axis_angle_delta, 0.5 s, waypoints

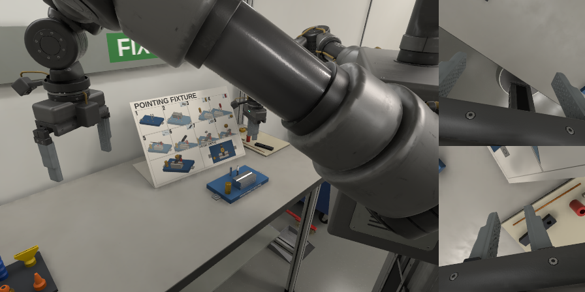R 431 -448 94, 0 1 -100, 68 -73 -1, 32. L 583 247 302, 0 0 -100, 0 -100 0, 110. Base. Camera 181 582 575, 32 -83 -46, -93 -38 4

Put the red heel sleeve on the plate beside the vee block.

right position: 4.2 -10.7 -1.6; rotation: -0.05 0.00 -1.00 7.9
left position: 0.0 0.0 0.0
